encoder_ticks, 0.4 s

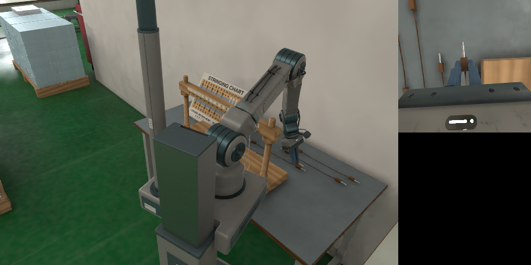R joints 12 57 8 99 -47 37 -41, 556 -130 102, -9 -33 -94, -97 26 0, 13. Torso joints 610. Base. Camera -604 -345 977, 70 46 -55, 55 -83 0
2184,2701,2135,3170,1509,2470,1580,13,610,0,0,2048

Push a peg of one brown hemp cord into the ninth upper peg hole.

2222,2596,2171,3204,1550,2532,1514,0,610,0,0,2048
